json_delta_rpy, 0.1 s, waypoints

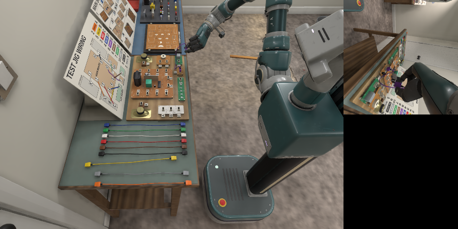R 347 -487 893, 83 1 -55, -1 100 1, 2, tips 15 34 124, 16 59 125, 7 45 63, -10 42 56, -22 42 51. Base. Camera 455 369 1550, -3 -57 -82, -100 3 1

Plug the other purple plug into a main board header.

{"arm": {"position": {"x": 14.9, "y": 2.3, "z": 1.1}, "rotation": {"roll": 0.2, "pitch": 0.1, "yaw": -2.4}, "grip": 0.00, "thumb": {"thumb_x": 2.8, "thumb_y": 26.7, "thumb_z": -11.6}, "index": {"index_x": 5.6, "index_y": -27.0, "index_z": -12.2}, "middle": {"middle_x": -0.1, "middle_y": -0.9, "middle_z": -0.1}, "ring": {"ring_x": -0.1, "ring_y": 0.2, "ring_z": -0.3}, "little": {"little_x": 0.3, "little_y": 0.0, "little_z": 0.0}}, "base": {"forward": 0.2, "left": 0.5, "turn_left": 0.0}}
